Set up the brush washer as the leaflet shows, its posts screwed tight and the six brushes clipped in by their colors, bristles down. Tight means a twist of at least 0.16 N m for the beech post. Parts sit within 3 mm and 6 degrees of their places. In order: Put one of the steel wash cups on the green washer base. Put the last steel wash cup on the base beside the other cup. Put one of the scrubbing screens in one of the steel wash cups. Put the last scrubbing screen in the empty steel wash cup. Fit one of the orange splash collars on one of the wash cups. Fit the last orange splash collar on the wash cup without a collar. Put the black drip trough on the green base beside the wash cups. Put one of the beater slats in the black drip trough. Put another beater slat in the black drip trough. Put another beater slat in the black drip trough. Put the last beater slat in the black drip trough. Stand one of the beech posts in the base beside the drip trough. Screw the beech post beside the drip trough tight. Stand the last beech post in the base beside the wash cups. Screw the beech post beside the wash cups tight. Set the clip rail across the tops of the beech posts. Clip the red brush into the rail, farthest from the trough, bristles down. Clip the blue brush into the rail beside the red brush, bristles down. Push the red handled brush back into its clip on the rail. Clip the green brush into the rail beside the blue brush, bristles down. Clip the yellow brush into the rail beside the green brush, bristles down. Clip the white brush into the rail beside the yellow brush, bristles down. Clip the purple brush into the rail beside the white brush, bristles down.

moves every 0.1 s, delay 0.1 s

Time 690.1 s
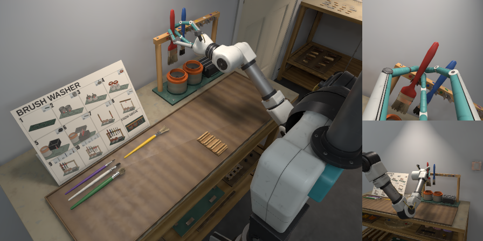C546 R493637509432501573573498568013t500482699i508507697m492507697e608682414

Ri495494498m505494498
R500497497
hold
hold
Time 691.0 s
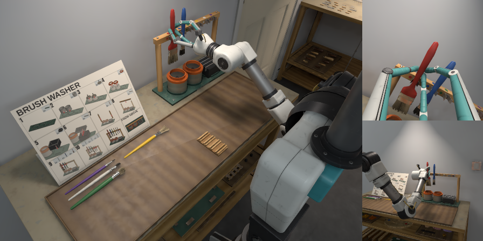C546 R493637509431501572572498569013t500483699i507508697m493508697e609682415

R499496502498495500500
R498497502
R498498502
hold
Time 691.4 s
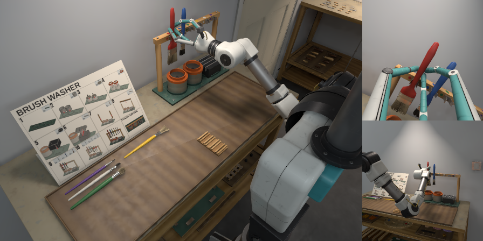C546 R493636510428503569569500572013t500483699i507508697m493508697e613678419

R499498500
R499498500
hold
hold
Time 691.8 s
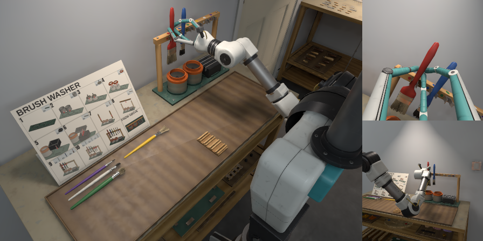C546 R492636511427503569569500573012t500483699i507508697m493508697e613677420

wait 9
R499499498
hold
R499500499
hold
R499499499
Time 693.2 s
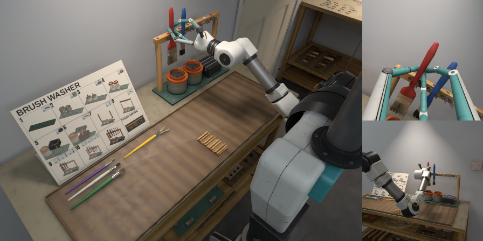C546 R492636511427503569569500573012t500483699i507508697m493508697e613677420

hold
R499499499
hold
R499499498
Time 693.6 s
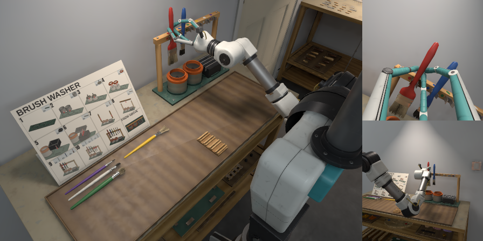C546 R492637511427503569569500573012t500483699i507508697m493508697e613677420

R499499498
hold
hold
hold
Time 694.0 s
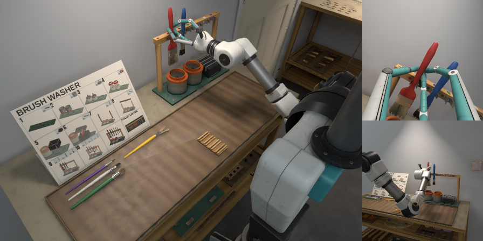C546 R492637511427503569569500573012t500483699i507508697m493508697e612677420

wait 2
R500498498500500501500
R501499497501500502500
R503499496502500502500
R504499494503500503500
R505499493503500503500
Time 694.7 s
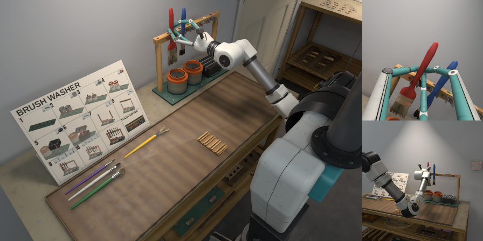C546 R492637511427501569569500573012t500483699i507508697m493508697e613678420

R505499493503501503500
R505498493503501503500
R504499494
R502499495502500502500
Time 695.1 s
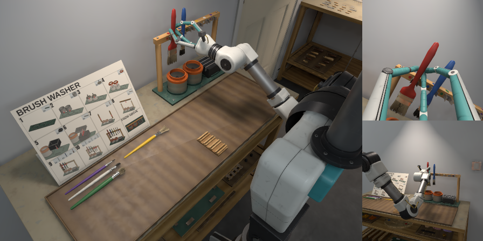C546 R494637509428496569569500572012t500483699i507508697m493508697e614679417

R500499497
R498499500
R496498502
R496498503
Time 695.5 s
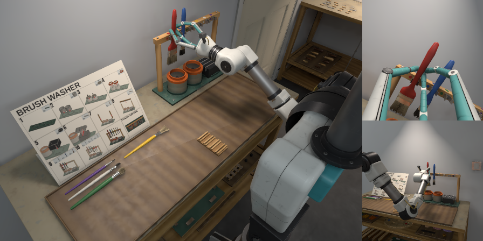C546 R494637509428495569569500572012t500483699i507508697m493508697e615680416

R496498502
R497498501
R497497501
hold
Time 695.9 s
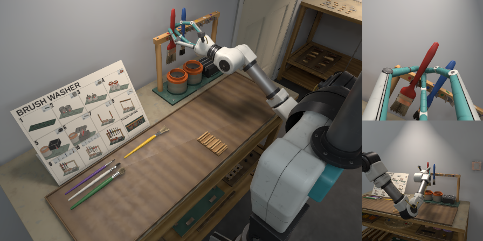C546 R493637510428494569569500572012t500483699i507508697m493508697e614679417

R498497500
hold
R498498499
hold
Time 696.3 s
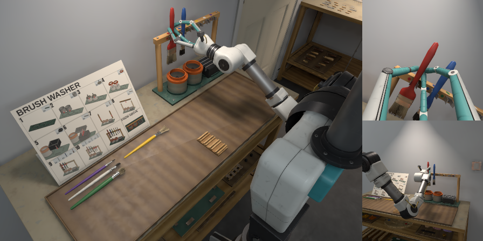C546 R492636511428495569569500572012t500483699i507508697m494508697e613679417

hold
hold
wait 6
R499499499
R499499499501500501500
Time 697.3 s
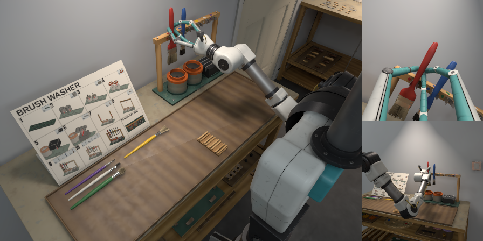C546 R492636511428495569569500572012t500483699i507508697m494508697e613679417

R499499499502500502500
R499499499
R499499499502500502500
hold
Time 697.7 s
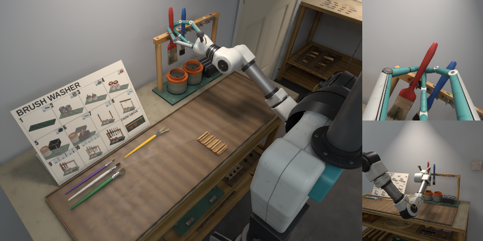C546 R492636511428493569569500572012t500483699i507508697m494508697e613679417

hold
R500499498501500501500
hold
hold
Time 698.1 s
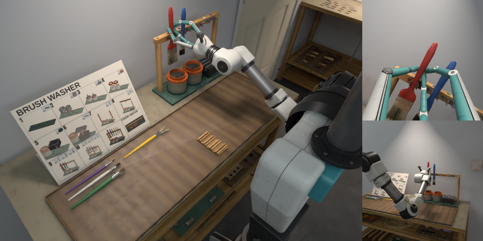C546 R491636511428491569569500572012t500483699i507508697m494508697e613679417

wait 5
Rt500515495i490490495m508490496
Rt500523491i481485489m518485490
Rt500524491i479484489m519484490
Rt500526490i480483489m520483489
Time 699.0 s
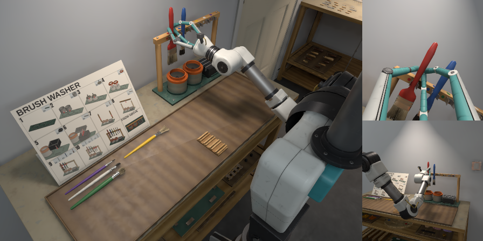C546 R491637511428491569569500572010t500483699i505507696m495507696e613680417

Rt500525491m519483490
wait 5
R499498499501500501500
R499499499502500502500i482482490m518482490e500501499
R499500499503500503500
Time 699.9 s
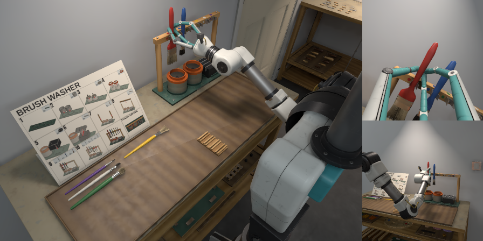C546 R491637511428490569569500572009t500484698i504507696m496507696e613680417

R499501499503500503500e499503496
hold
hold
R500499499
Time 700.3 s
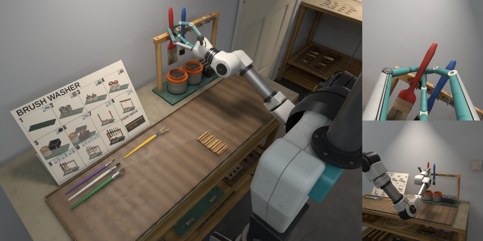C546 R491637511428486568569500572009t500484698i504507696m496507696e612681415

hold
Ri482481489m520485489
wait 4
Rt500513496i491490496m510493495
Rt500501500i500500501m500501500
Rt500499500i501500500m499500500
Rt500499500i501500500m499500500
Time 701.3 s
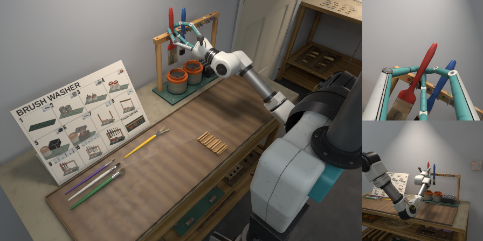C546 R491637511428486568569500572011t500482699i505508697m495507697e612681415

Rt500499499i502500499m499500499
Rt500498500i503501500m498501500
Rt500491500i513505501m487506501
Rt500490501i515505503m485506503
Rt500494500i512503502
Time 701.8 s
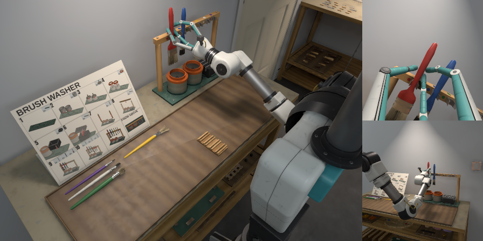C546 R491637511428486568569500572026t500475699i513511697m487510697e612681415

Rt500501501m494501502
hold
Rm495501501
Ri501500501m494501501
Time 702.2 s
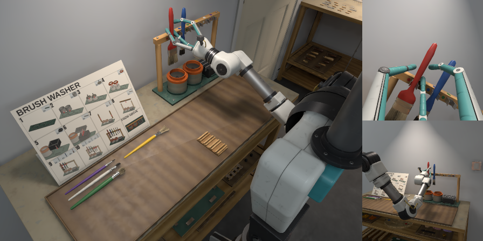C546 R491637511428486568569500572037t500474700i522513699m481512699e612681415

hold
Rm493501501
Rm492502501
hold
Rm491502502
hold
R500499498m490502502
R500498498
R502497496500500500500
R505497493m490502501
R508498490
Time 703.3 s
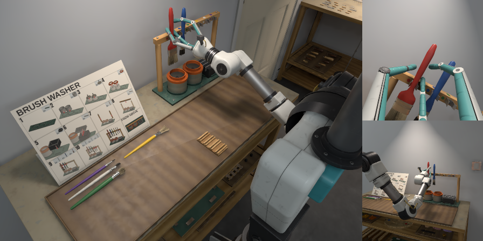C546 R491636511428486568569500572039t500474700i523513700m478513700e612681415

R510499487
R512498485
R512497485m504499500
R509497488m507499499
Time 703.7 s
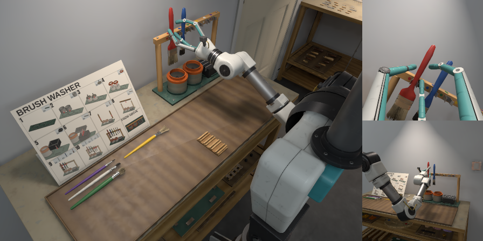C546 R494636508428486568569500572045t500474700i523513700m469515700e615682412

Rm507499499
hold
Rm502499500
R500498498
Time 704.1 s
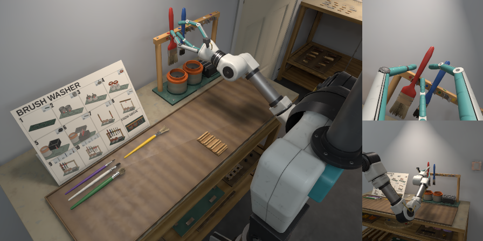C546 R497636506428486568569500572040t500474700i523513700m477514700e617683410

hold
R501499495
R503500489500499498500
R503503480500497496500
R500506473501495493500
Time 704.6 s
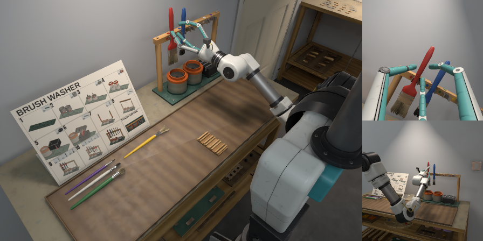C546 R497636504428486568569500573039t500474700i523513700m477513700e617683410

R494510468501492490500
R487515464500490487500
R479518461499488485500
R472521458499486484500
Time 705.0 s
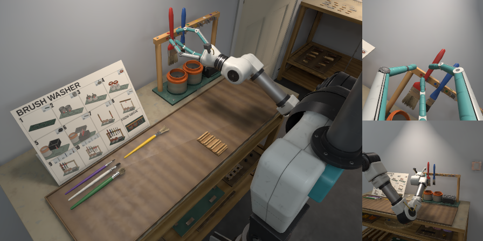C546 R495640494422494562562492578039t500474700i523513700m477513700e624680410

R467521456498484483500
R464521455498484483500
R464520454498483483500
R464521454498483483500
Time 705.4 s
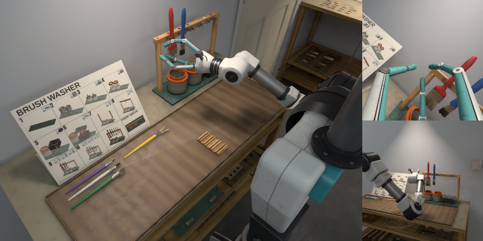C546 R484649480413510548547484587039t500474700i523513700m477513700e628673418

R464521455498483483500t500506500i495497500m505497500
R463521455498484483500
R464520454498484483500t500505500i495497500m505497500
R466519453499484482500t500504499i495497499m505497499
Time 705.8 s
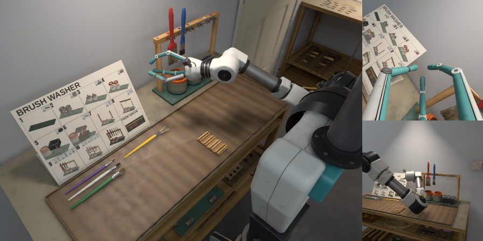C546 R473657465409527532527479594029t500479700i518511700m482510700e623666428

R468518453499484482500t500501500i499499500m501499500e463491521
R468517453500484481500
R468516451500484481500
R467515451500484481500
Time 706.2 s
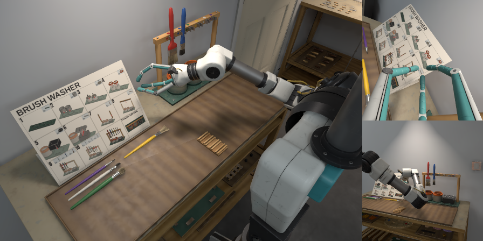C546 R463664449412545517506476597025t500481700i516509700m484509699e611664435

R468515451501484481500
R470516451501484481500
R471517453501485480500e441490505
R472520455501485480500
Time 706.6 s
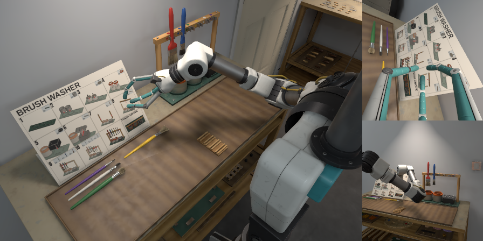C546 R454671433422562503484476596025t500481700i517509700m483509700e594661439

R471521456501485479500
R472522456501485479500
R470522456502486479500
R468523455502487479500e431484486
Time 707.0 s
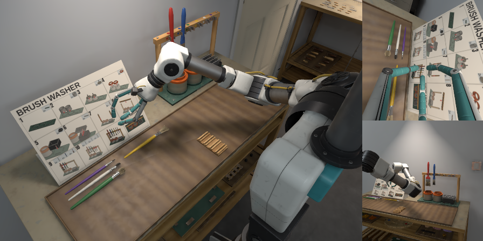C546 R446679419438578492464481591025t500481700i517509700m483509700e574657439

R467524454503488480500
R468525451504489480500
R470524448506489480500
R471522444508490480500
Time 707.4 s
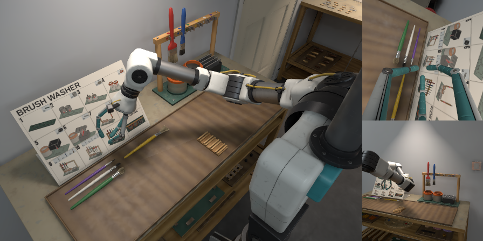C546 R437687405459590488448488585025t500481700i517509700m483509700e551652434

R473519440509490481500e431477457
R476517436510490482500
R480516436510490483500
R483516438510491484500
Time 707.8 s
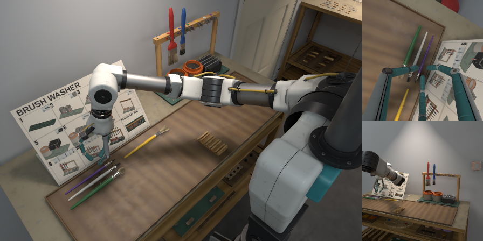C546 R430694386480598493437493577025t500481700i517509700m483509700e529644421

R487516445510492486500
R489517454508493488500
R493516466506494491500
R495516478504496494500
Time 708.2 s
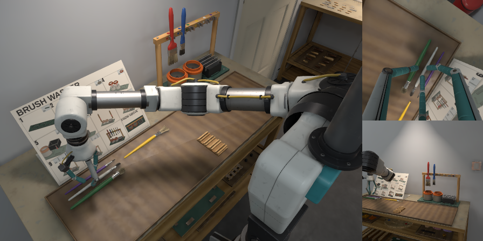C546 R427700370496600502429496570025t500481700i517509700m483509700e513637403

R497512488
R499507494
hold
hold
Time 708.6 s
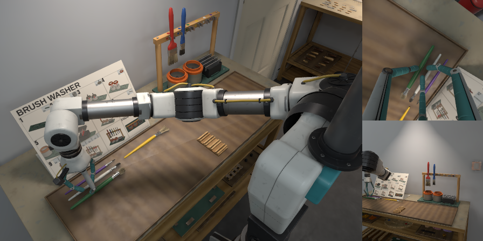C546 R426704366500600505427497568025t500481700i517509700m483509700e509635395

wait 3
R501500500
hold
hold
R501500499
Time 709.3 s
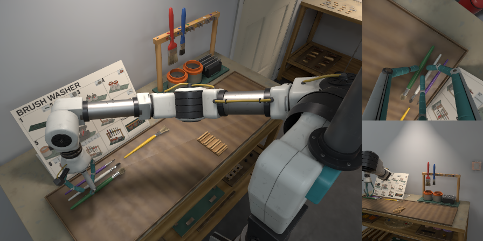C546 R426704366500600505427497568025t500481700i517509700m483509700e509635395

R502502498
R502504498
R502506498
R501507499
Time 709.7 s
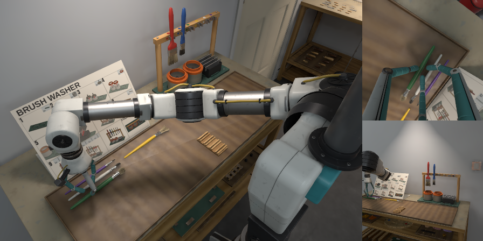C546 R426705366500600505427497568025t500481700i517509700m483509700e509636395

R501508499
R501507499
R500507499
R500506499
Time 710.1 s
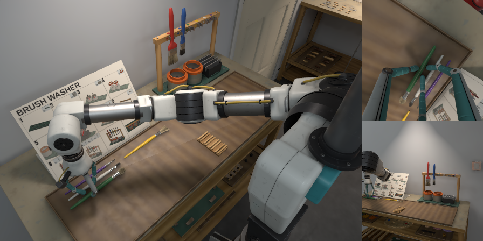C546 R426708366500600505427497568025t500481700i517509700m483509700e509637395

R500506498
R501505498
R501504498
R501503499
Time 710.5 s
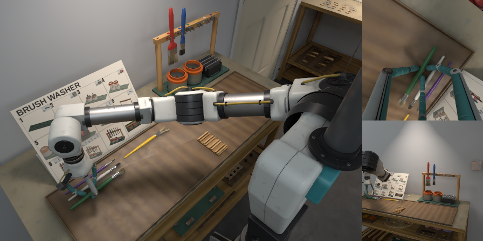C546 R426710365500600505427497568025t500481700i517509700m483509700e509637394

Re501504497
R501499499e499499499
Rm500501500
hold
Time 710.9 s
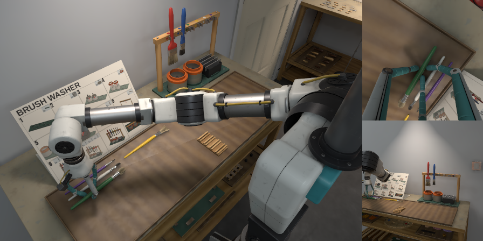C546 R426710365500600505427497568025t500481700i517509700m483509700e510638394

hold
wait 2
R501499500t500503500i497499500m503498500
Rt500505498i494497498m505497498
Rt500509497i489494496m511494496
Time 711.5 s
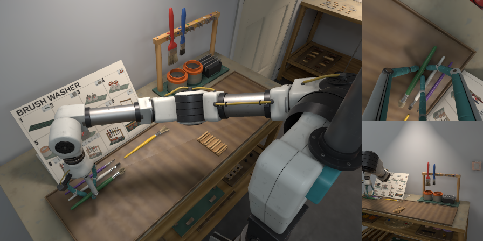C546 R426710365500600505427497568022t500483700i515509700m485509699e509637394

Rt500509497i490494496m510494496
Rm508494498
R500498499t500509498i497495499m502494499
Ri498494499
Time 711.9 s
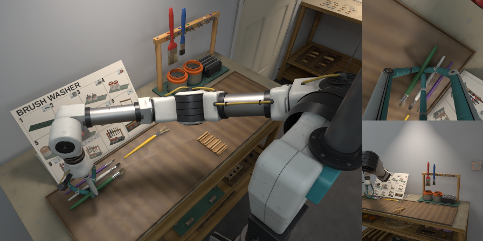C546 R426710366500600505427497568010t500485698i507507697m493507697e510638395

Ri499494499m501494499
hold
R501499499
Ri499493499m501493499
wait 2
R501495500500501500500i500493499m500493499
R502491502
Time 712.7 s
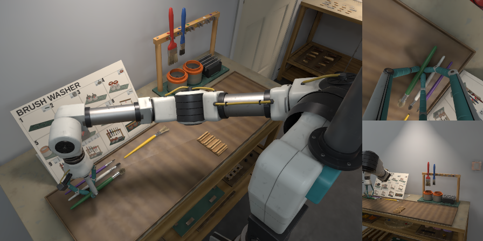C546 R426710366500600505427497568011t500485699i508506698m492506698e510637395

R503485508498502501500
R506480515497502503500
R509475525495504504500t500509497i501494499m499493499
R513470534493505506500
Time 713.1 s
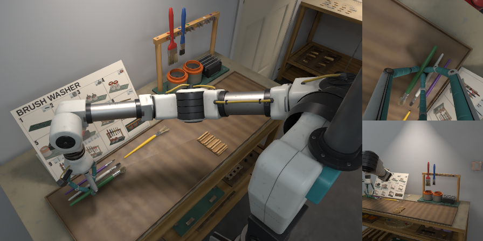C546 R427706367499600503428497570011t500485699i508506698m492506698e511637398

R516467542491507507500
R518465549490507508500e537509550
R522466553489508509500
R526467556489508510500
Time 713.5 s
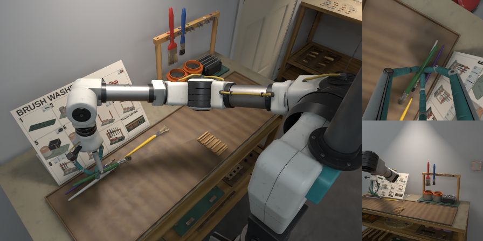C546 R430697379492600495433498574011t500484699i508505697m491506698e520639413

R528470557489509511500
R528471557490509512500
R528473556490510513500e557515537
R529473556491510514500
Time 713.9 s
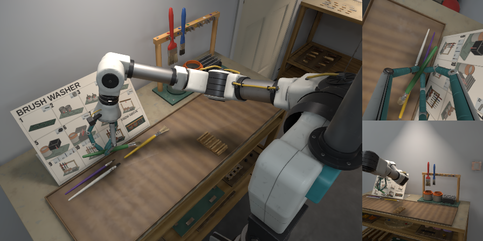C546 R438687397479596484441500581011t500484699i508505697m491505698e536643429

R531477555492511515500
R532480554494511516500
R533483551495512517500e568520517
R533484548497513518500
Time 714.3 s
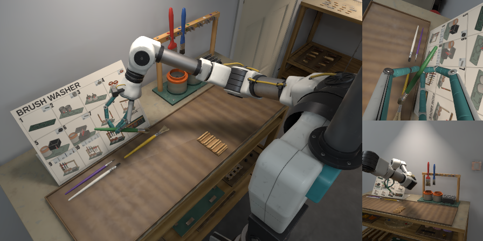C546 R446680414461590479451499587011t500484699i508505697m491505698e556648439

R534484546498514518500t500510496m499494499
R534483544499514518500
R534482543499515517500
R534481542500515517500e566512497
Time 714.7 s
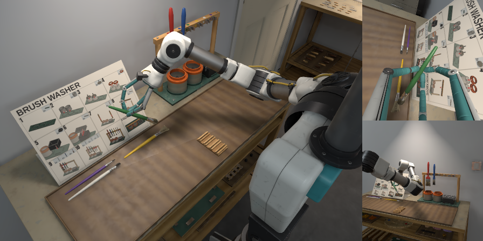C546 R455674430441579484465494593011t500484699i508505697m491506698e578654443

R534481541501515517500
R535481541502515517500
R537481541502516517500
R538482541502516516500
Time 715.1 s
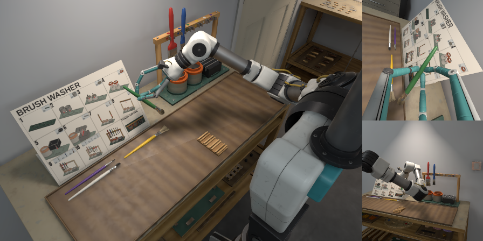C546 R465668445426567495483489598011t500484698i508505697m491506698e599657442

R539482541502516515500e559502484
R538482541502516515500
R538481542502516514500
R538480543503517514500
